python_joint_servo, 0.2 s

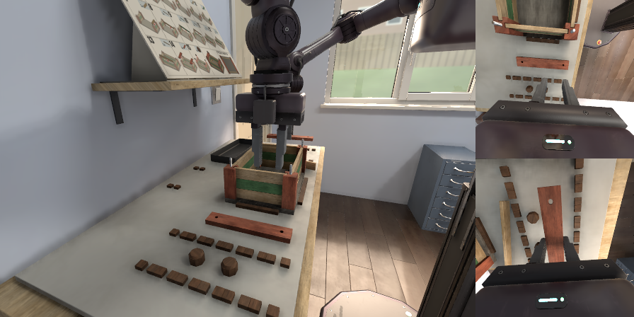R joints 79 41 -109 89 -64 -8 133, 471 -208 88, 0 0 -100, 9 -100 0, 33. L joints 94 75 -113 117 -71 -8 45, 376 334 177, 1 0 -100, -100 -8 0, 30. Torso joints 942. Camera 251 702 323, 43 -83 -34, -89 -45 -3
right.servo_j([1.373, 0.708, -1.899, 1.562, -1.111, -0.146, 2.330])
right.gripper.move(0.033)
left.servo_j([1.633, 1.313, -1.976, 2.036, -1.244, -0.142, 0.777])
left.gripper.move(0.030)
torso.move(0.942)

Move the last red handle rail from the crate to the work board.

right.servo_j([1.321, 0.690, -1.913, 1.495, -1.056, -0.158, 2.283])
right.gripper.move(0.000)
left.servo_j([1.632, 1.312, -1.977, 2.035, -1.243, -0.142, 0.777])
